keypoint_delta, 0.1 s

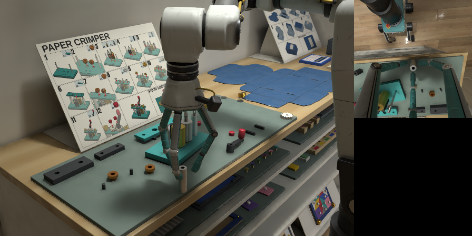R 9 422 694, 0 100 0, -97 0 -24, 36, tips 0 -24 199, 21 12 199, -21 12 199. Base. Camera 485, 0 40 92, 100 1 0

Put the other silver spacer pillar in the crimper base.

R500500500496500499505500501t500504500i497498500m504498500 B500500500
